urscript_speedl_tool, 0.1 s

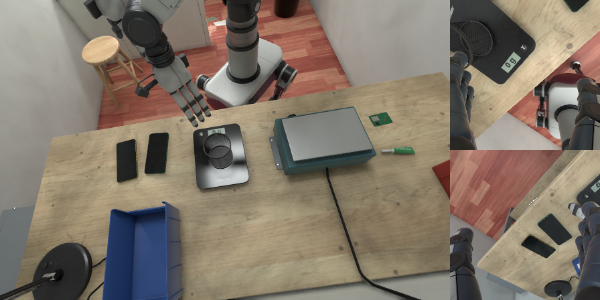R -285 372 499, 0 100 0, 79 0 -61, 126, tips 0 -75 145, 23 74 147, 0 74 147, -23 74 147. L -163 478 363, 8 99 -11, -67 14 73, 126, tips 0 76 145, 23 -75 147, 0 -74 147, -23 -74 147. Camera 649, -9 91 40, 99 10 0

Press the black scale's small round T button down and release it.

halt
